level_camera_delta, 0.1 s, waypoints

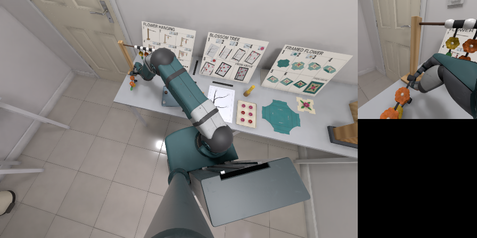R -349 731 677, -65 75 14, -4 -21 98, 5, tips 15 33 124, 16 62 125, 7 44 67. Base. Camera 836, 0 93 36, 100 0 0

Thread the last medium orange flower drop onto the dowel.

R598453487532502498495t501509498i501492498m500502496 B500500500
